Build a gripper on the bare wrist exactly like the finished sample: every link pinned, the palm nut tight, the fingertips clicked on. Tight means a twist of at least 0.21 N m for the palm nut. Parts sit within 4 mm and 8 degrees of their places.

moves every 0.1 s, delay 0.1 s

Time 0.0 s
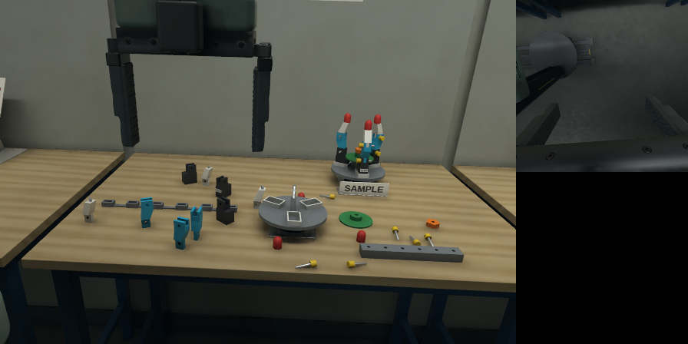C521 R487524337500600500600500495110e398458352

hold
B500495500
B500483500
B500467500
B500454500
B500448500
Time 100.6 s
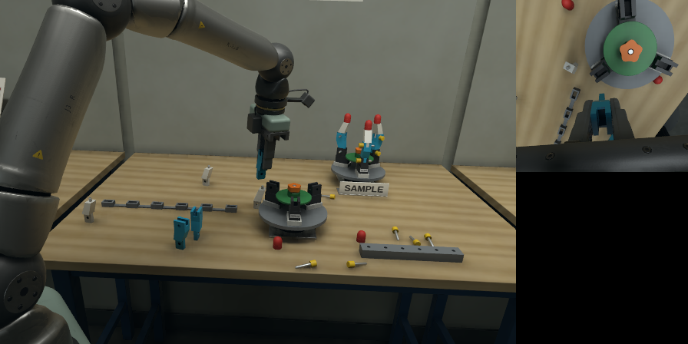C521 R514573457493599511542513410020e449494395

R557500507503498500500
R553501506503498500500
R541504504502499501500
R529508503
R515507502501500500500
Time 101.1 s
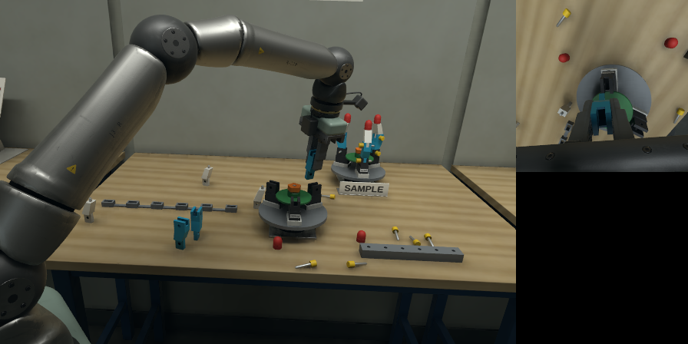C521 R539575459491599514544517412020e469509401

R505505501
R500502500
hold
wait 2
R500501500
R500503500
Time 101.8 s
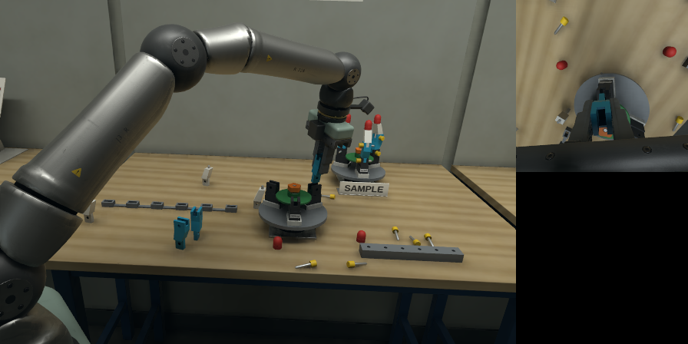C521 R540577459491598515544517412020e470510402

R500504500501499500500
R500503500
R500501499500500499500
R501501499
hold
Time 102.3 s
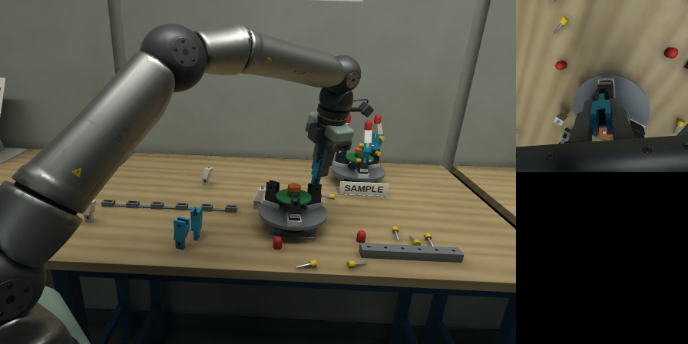C521 R540578459492598516545518412020e469510401

R501502499
R500502500498500499500
R499502501495500497500
R499502502492500496500
R499502502492500496500
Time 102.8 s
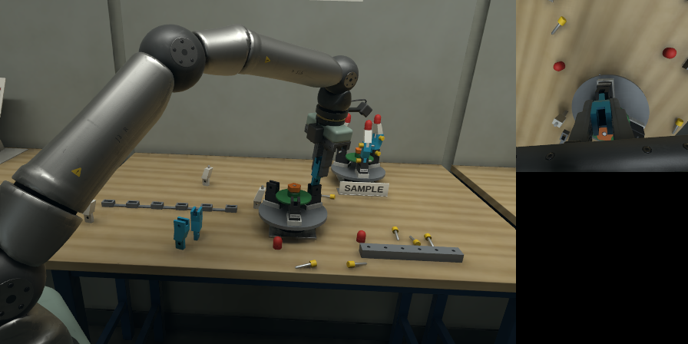C521 R540579460495599511545512412020e468511404

R499502502493500496500
R499503502495500497500
R499505501497500498500
R500505500498500499500
R500505500499500500500
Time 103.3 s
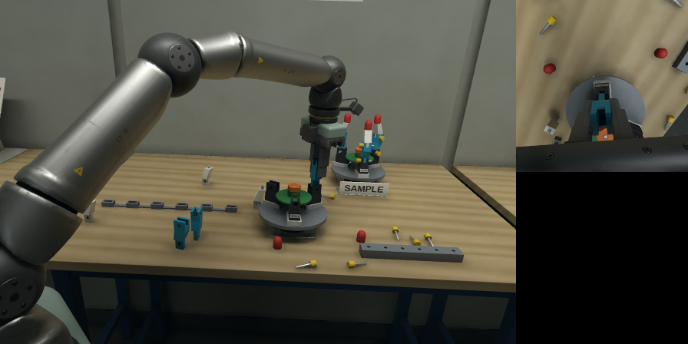C521 R540581460500600501546501411020e467514408

R500505501
R500505500
R500505500e498501503
R500505500e498502504
hold
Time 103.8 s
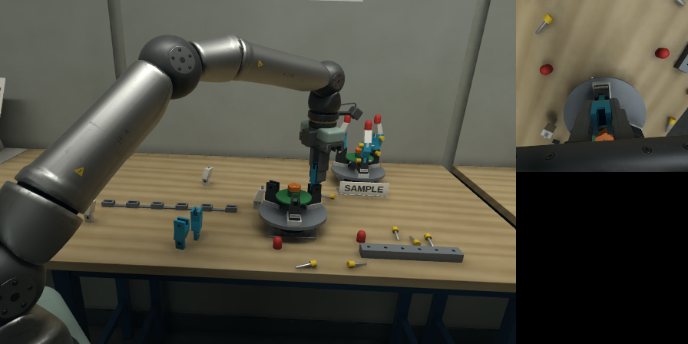C521 R540583460500600500546500411020e466515409

R500501500
hold
hold
R500501500500500500510
R500501500500500500508
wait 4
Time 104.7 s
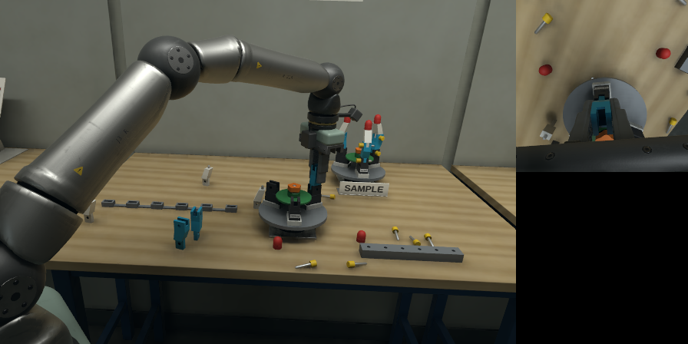C521 R540584460500600500546500411028e466515409

hold
hold
R500496500
R500490500
R500480500
R500473500
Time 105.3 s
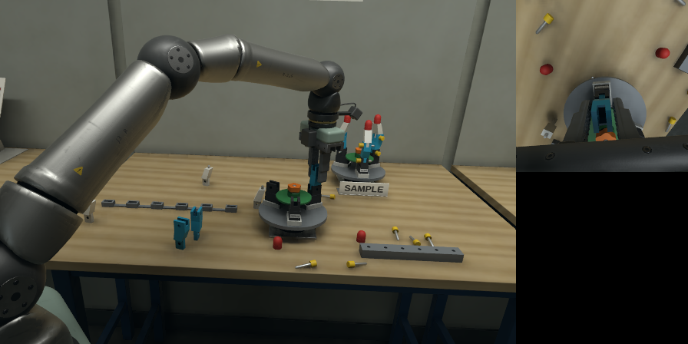C521 R540581461500600500546500411028e466514408

R498472499500499500500
R493477498500497500512
R481486494500493500500
R468496490500487500500
R456502486500482500500
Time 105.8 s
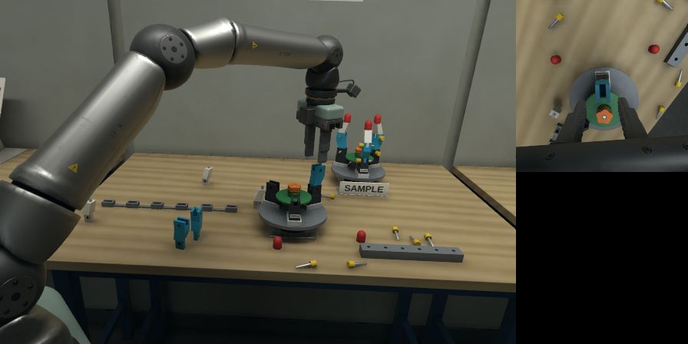C521 R534570459500600500553500415040e459505404

R449507483500479500500
R445513482500478500500
R445518481499478500500
R445521481499478500500
R445523482499478500500
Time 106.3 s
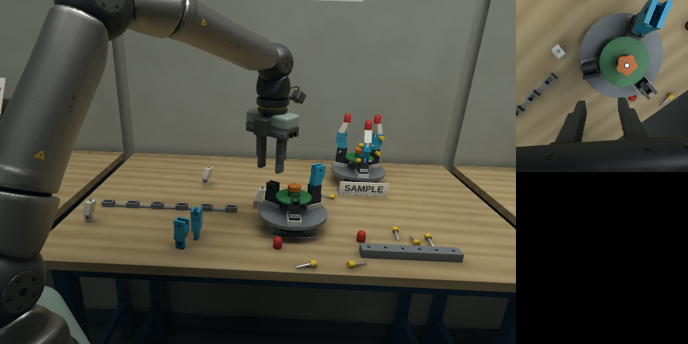C521 R505576450500600500582500443040e441488388

R445523482500478501500
R446523482500478501500
R452520483499480500500
R458517487499483500500
R472511491500489500500
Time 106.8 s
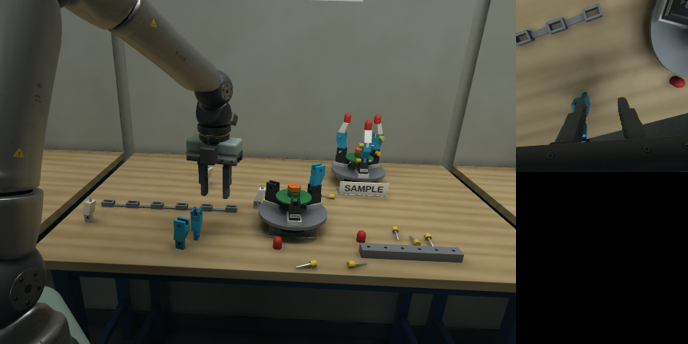C521 R476589441501600500598499480040e432482376

R486506495500495500500
R495503498500498501500
hold
hold
hold
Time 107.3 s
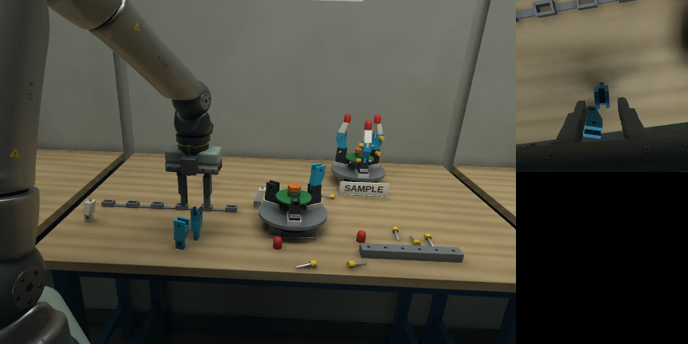C521 R470591439500600500599500488040e431481375

R500502501
R500505501
R500513501499500500500e499503511
R500520500e500505516
R500523501
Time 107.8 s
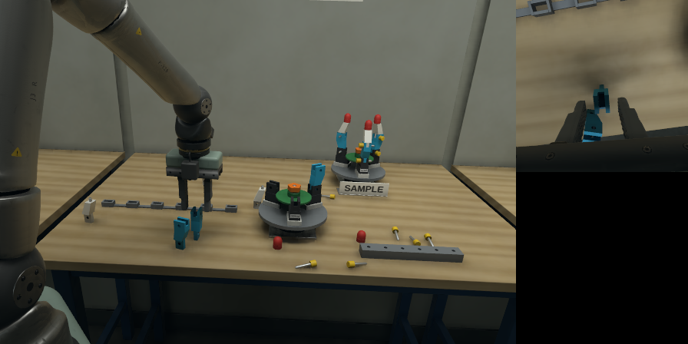C521 R470597439500600500599500488040e431482379

R501522500
R500516500
R500508500
hold
hold
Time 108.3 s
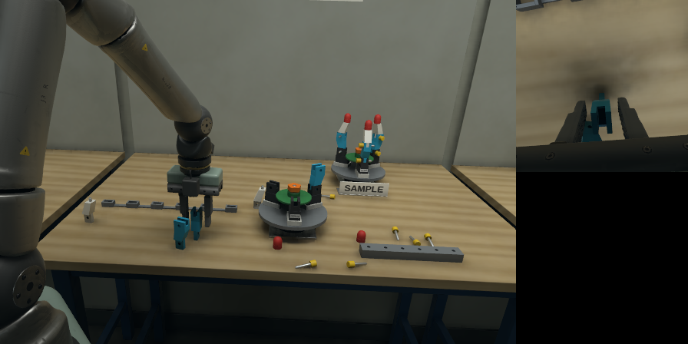C521 R470604439500600500599500488040e433484384

hold
R500500500500501500460
hold
R500500500500500500500
hold
hold
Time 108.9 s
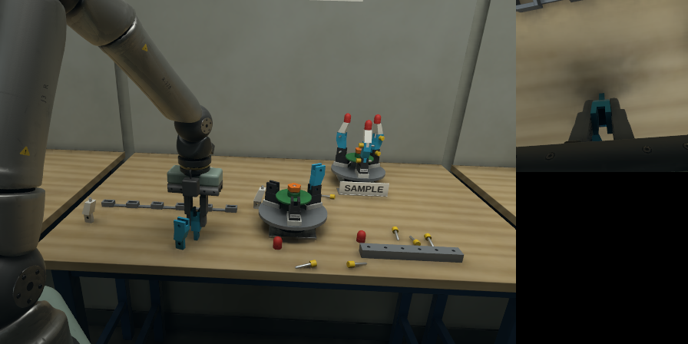C521 R470604439500600500599500488020e433484384

hold
R500497500
R502491501500498500500
R511478505500492499500
R521466510500484497500
R532458516500475496500
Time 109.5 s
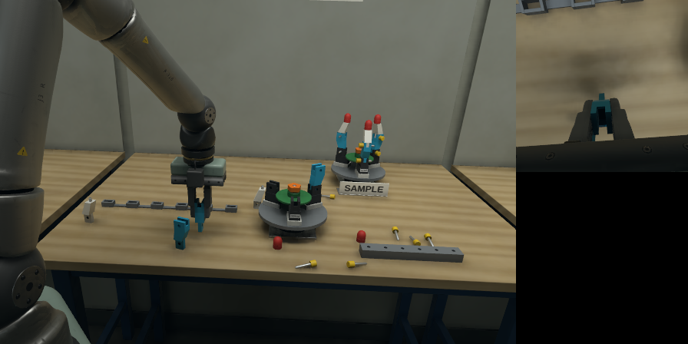C521 R475594441502600500600498501020e433483380

R541455522501468495500
R546458525502464495500
R547464526502463494500
R547477526503464495500
R544489524504465496500
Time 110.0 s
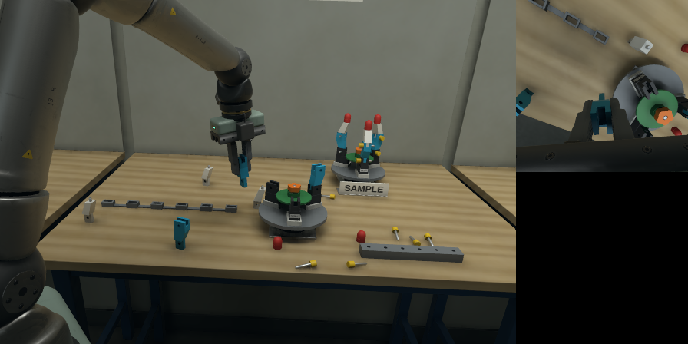C521 R500574454509599507578489562020e442486383

R536498520504472496500
R525503514503480497500
R513507508502489499500
R504509503501496500500e502503505
Re497501503
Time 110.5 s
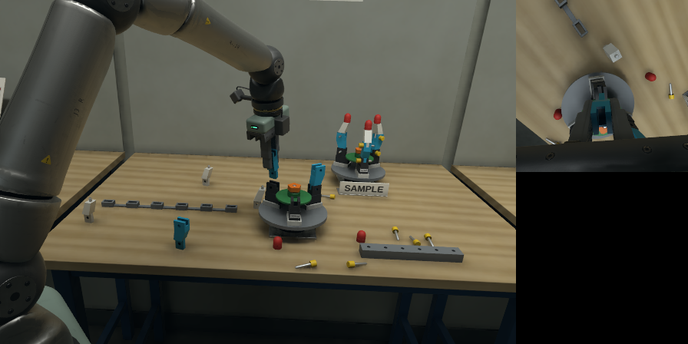C521 R512576461509599514553483583020e450490388

R499502500
hold
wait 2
R500501500
R500504500
R500505501
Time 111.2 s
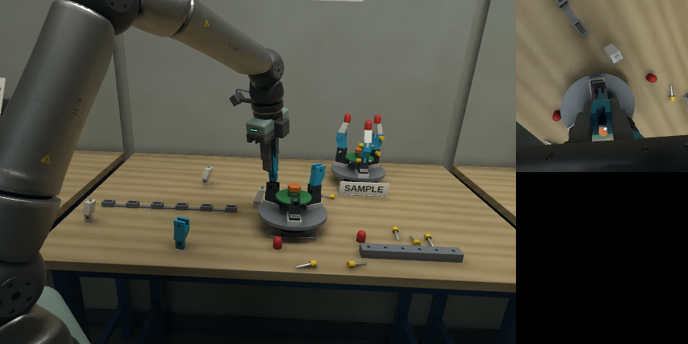C521 R512576460509599514553483583020e449490388

R500503501
R500501499
R499501498
hold
R499501499500501500500
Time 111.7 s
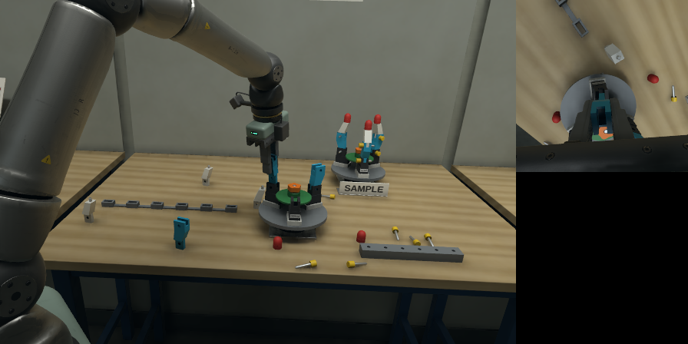C521 R512578460510598514553483583020e449490388

R500502500498501501500
R501502501495500503500
R501503502493500505500
R501502502493500505500
R501502502493500504500
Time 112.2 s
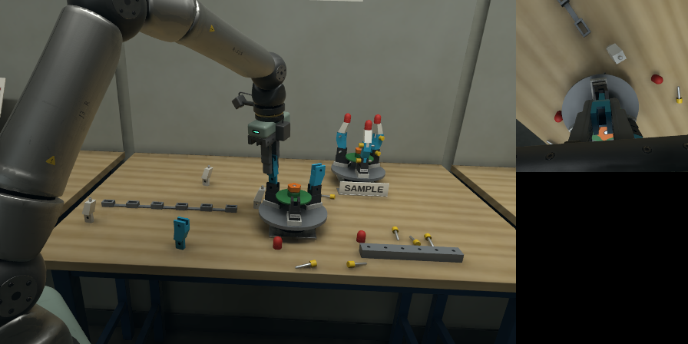C521 R512579461505600507554492584020e452494393

R501503502494500503500
R501505501497500502500
R501505501499500501500
R500505500
R500505500
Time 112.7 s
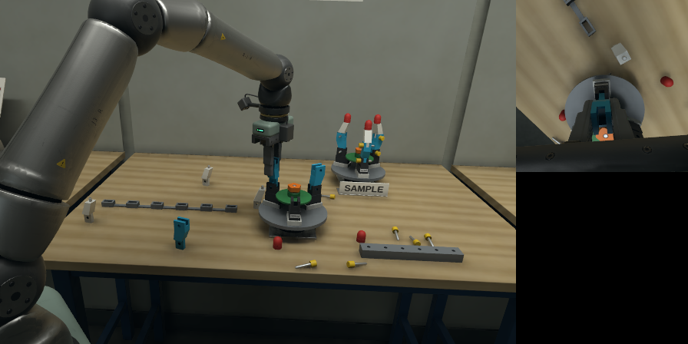C521 R512581462500600500554500584020e455497396

R500505500
R500505500
R500505500
R500503500
hold
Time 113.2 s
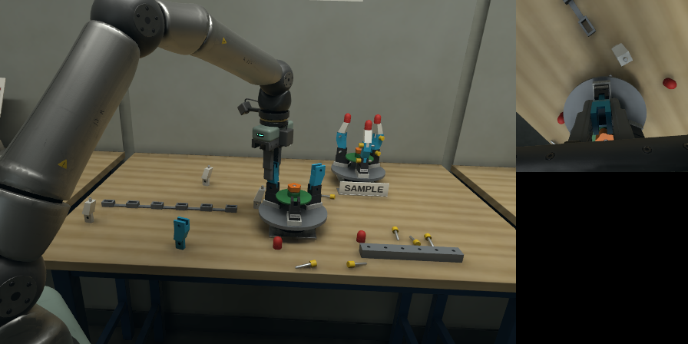C521 R512584462500600500554500584020e455498397

hold
R500500500500500500510
R500500500500500500508
hold
hold
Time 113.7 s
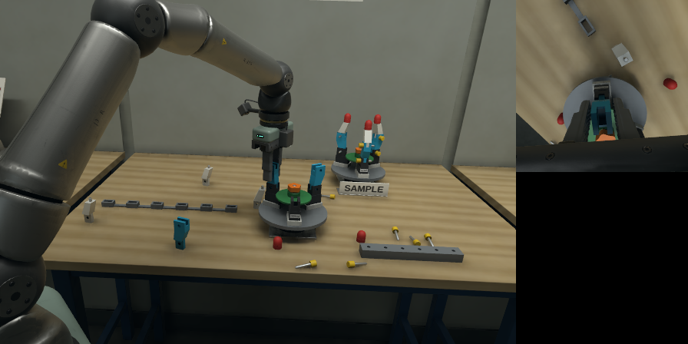C521 R512584462500600500554500584028e455498397

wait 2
R500497500
R500491500
R500481500
R500473500
R498473499
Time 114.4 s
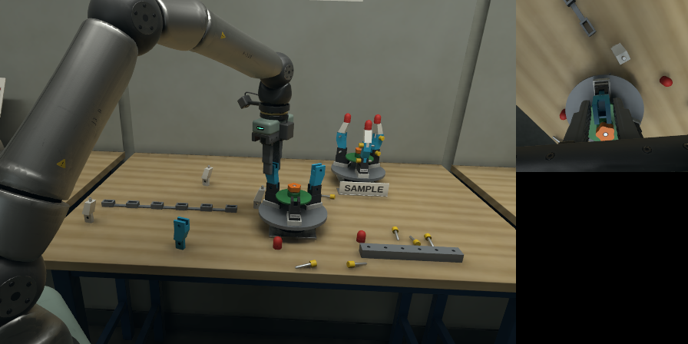C521 R512576462500600500554500584028e454496395

R495478496500499500512
R485487489500498500500
R473495480500497500500
R463499472500495500500
R457501468500494500500
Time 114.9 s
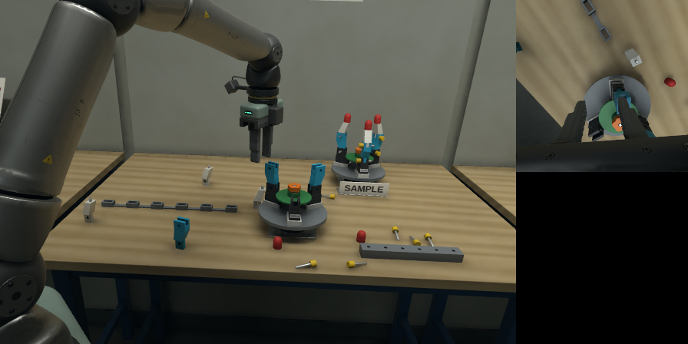C521 R501570453500600500550499586040e446488385

R453508466500494500500
R453517465499494500500
R454527466499494501500
R455535467500495501500
R459535469500495500500
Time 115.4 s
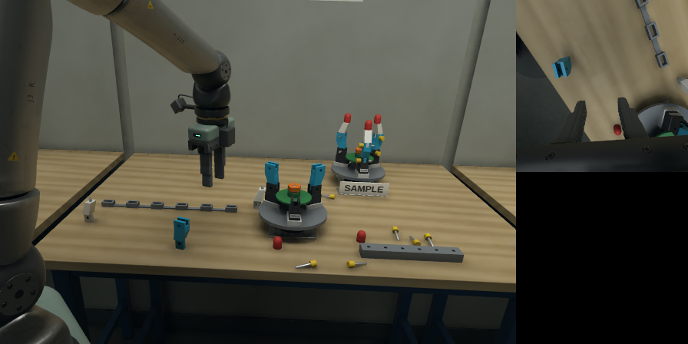C521 R475581435500600501540499592040e433479367

R464530473499496500500
R477520482499497501500
R488511491
hold
R499501500500500500500
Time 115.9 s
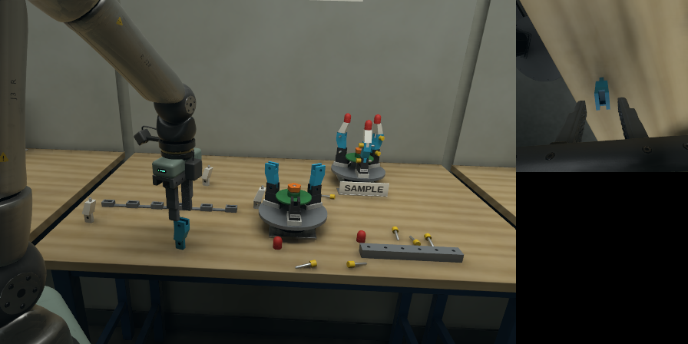C521 R464591427500600500536500593040e430478363

hold
hold
R500502500
R500505501
R500513501
R500520500
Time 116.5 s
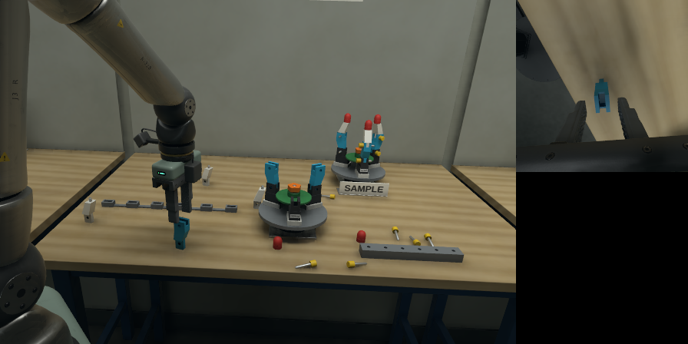C521 R464595427500600500536500593040e431478365

R500523500
R500522500
R500515500
R500508500
hold
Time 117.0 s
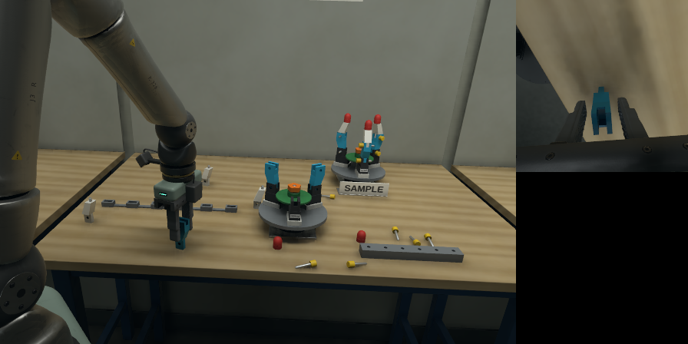C521 R464604427500600500536500593040e434480371

hold
hold
R500500500500500500460
hold
hold
hold
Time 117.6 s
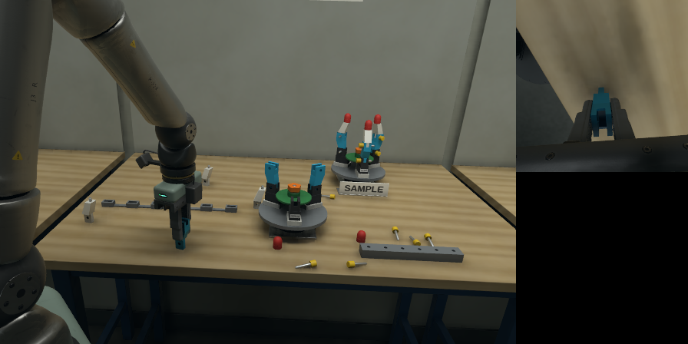C521 R464604427500600500536500593020e434480371

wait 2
R501498500
R503495501500502500500
R510489502501507499500
R520483504502512499500
R535477508503521499500
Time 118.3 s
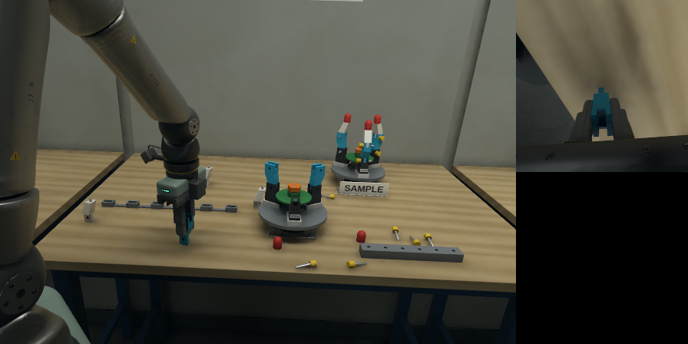C521 R468599428501600502545498589020e434480369

R548475510503529498500
R554474511503532497500e506503508
R557474511503534496500
R557474512503534496500
R558474511502534495500
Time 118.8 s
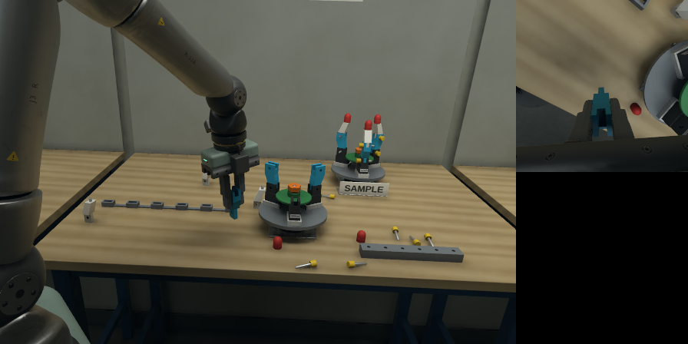C521 R498584434508600504588491547020e439482374

R556475510502533495500
R552477509501531495500
R540484507501524496500
R527493505500516497500
R514502502500508498500
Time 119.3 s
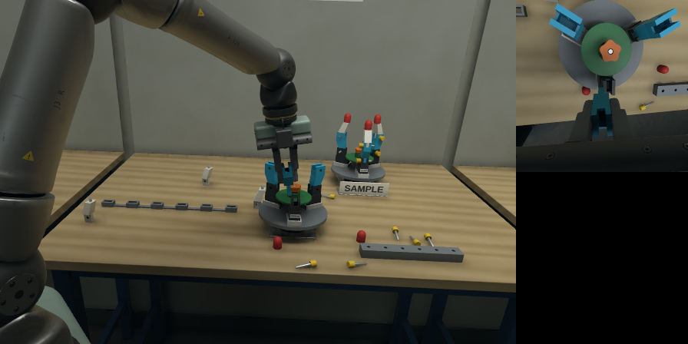C521 R522574437517599499599483498020e446487384

R505507501
hold
R499501500500500500500
hold
R500500500
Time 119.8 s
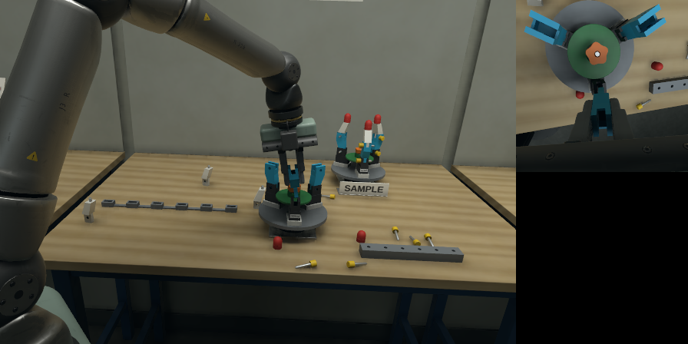C521 R524576438518598499598482496020e447488385

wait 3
R500502500
R499505500500501501500
R499505500
hold
R499501500
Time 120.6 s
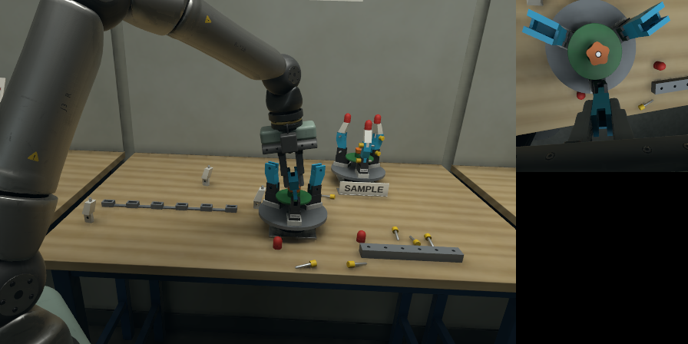C521 R523578438517599499598483495020e447488386

hold
R499501500
R499501500
R500502500500500504500
R502502500501500508500
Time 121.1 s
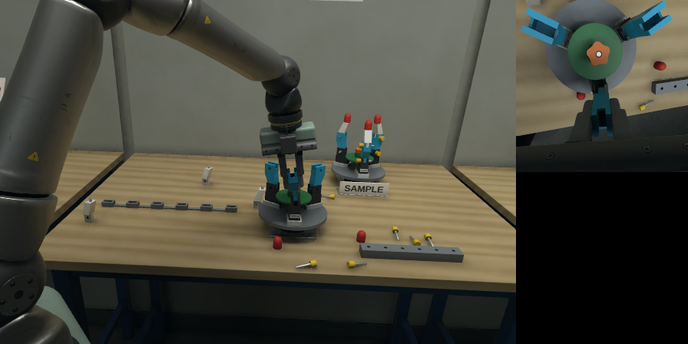C521 R523578438517599499598483495020e448489386

R502503500501500509500
R502503500500500508500
R502502500500500508500
R502504500500500506500
R501505500
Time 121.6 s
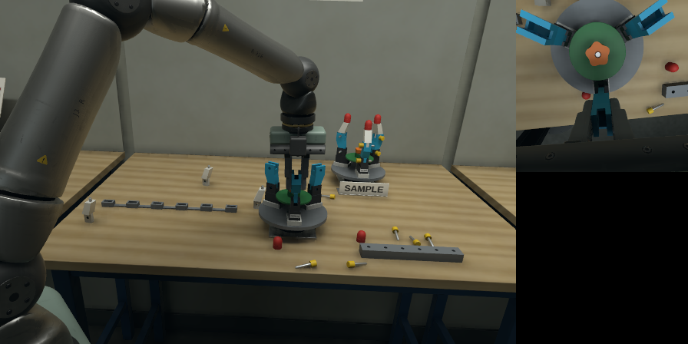C521 R525580438501600500600499495020e455492388

R500505500
R501504500500500500500
R501505500
R500505500
R500505500
